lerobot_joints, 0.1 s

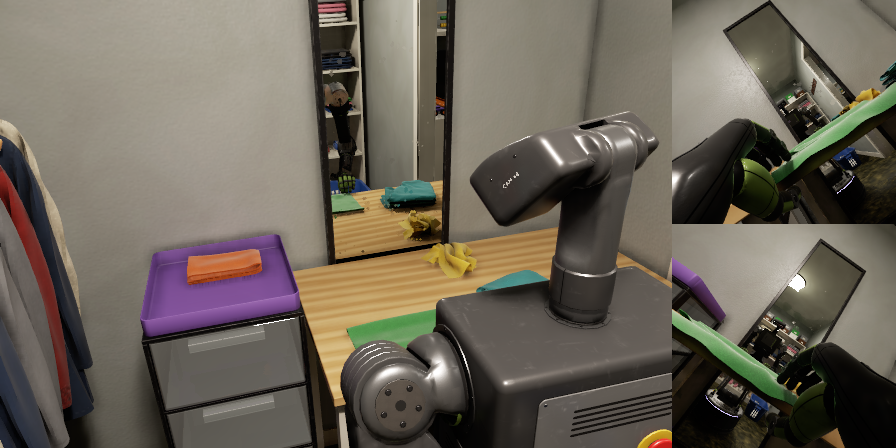R joints -19 12 -17 104 35 15 -30, 437 -121 792, 83 18 -53, 52 11 85, 37, tips 15 21 124, 21 73 125, 4 74 125, -12 72 122, -27 74 109. L joints -22 0 -8 104 -20 13 17, 438 115 792, 83 -18 -53, -52 11 -85, 32, tips 16 -25 124, 21 -71 125, 4 -73 125, -13 -72 122, -27 -75 109. Torso joints 409. Base. Camera -411 350 1580, 90 -17 -40, -21 -98 -6
{"right_j1.pos": -19.4, "right_j2.pos": 11.7, "right_j3.pos": -17.4, "right_j4.pos": 104.1, "right_j5.pos": 34.5, "right_j6.pos": 14.9, "right_j7.pos": -29.6, "right_grip.pos": 39, "right_thumb_x.pos": 15.1, "right_thumb_y.pos": 21.1, "right_thumb_z.pos": 124.3, "right_index_x.pos": 20.9, "right_index_y.pos": 72.8, "right_index_z.pos": 125.4, "right_middle_x.pos": 4.0, "right_middle_y.pos": 73.5, "right_middle_z.pos": 125.4, "right_ring_x.pos": -12.5, "right_ring_y.pos": 71.8, "right_ring_z.pos": 121.9, "right_little_x.pos": -27.4, "right_little_y.pos": 73.8, "right_little_z.pos": 109.2, "left_j1.pos": -21.7, "left_j2.pos": 0.3, "left_j3.pos": -8.4, "left_j4.pos": 104.1, "left_j5.pos": -19.5, "left_j6.pos": 12.9, "left_j7.pos": 16.6, "left_grip.pos": 34, "left_thumb_x.pos": 15.6, "left_thumb_y.pos": -24.7, "left_thumb_z.pos": 123.8, "left_index_x.pos": 20.8, "left_index_y.pos": -71.2, "left_index_z.pos": 125.4, "left_middle_x.pos": 4.0, "left_middle_y.pos": -72.8, "left_middle_z.pos": 125.4, "left_ring_x.pos": -12.7, "left_ring_y.pos": -71.8, "left_ring_z.pos": 122.0, "left_little_x.pos": -27.1, "left_little_y.pos": -75.0, "left_little_z.pos": 109.4, "t1.pos": 408.6, "forward.pos": 0.0, "left.pos": 0.0, "turn_left.pos": 0.0}

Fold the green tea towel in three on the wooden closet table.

{"right_j1.pos": -19.6, "right_j2.pos": 11.1, "right_j3.pos": -16.8, "right_j4.pos": 105.3, "right_j5.pos": 34.5, "right_j6.pos": 13.5, "right_j7.pos": -30.1, "right_grip.pos": 23, "right_thumb_x.pos": 15.1, "right_thumb_y.pos": 27.2, "right_thumb_z.pos": 124.3, "right_index_x.pos": 20.9, "right_index_y.pos": 67.0, "right_index_z.pos": 125.3, "right_middle_x.pos": 4.0, "right_middle_y.pos": 67.3, "right_middle_z.pos": 125.3, "right_ring_x.pos": -12.4, "right_ring_y.pos": 64.2, "right_ring_z.pos": 121.8, "right_little_x.pos": -27.3, "right_little_y.pos": 66.5, "right_little_z.pos": 109.1, "left_j1.pos": -21.5, "left_j2.pos": 0.5, "left_j3.pos": -8.7, "left_j4.pos": 105.0, "left_j5.pos": -19.5, "left_j6.pos": 11.8, "left_j7.pos": 16.7, "left_grip.pos": 21, "left_thumb_x.pos": 15.0, "left_thumb_y.pos": -29.1, "left_thumb_z.pos": 124.3, "left_index_x.pos": 20.8, "left_index_y.pos": -64.1, "left_index_z.pos": 125.3, "left_middle_x.pos": 4.0, "left_middle_y.pos": -66.6, "left_middle_z.pos": 124.8, "left_ring_x.pos": -12.7, "left_ring_y.pos": -64.6, "left_ring_z.pos": 122.0, "left_little_x.pos": -27.1, "left_little_y.pos": -67.4, "left_little_z.pos": 109.4, "t1.pos": 408.6, "forward.pos": 0.0, "left.pos": 0.1, "turn_left.pos": 0.0}
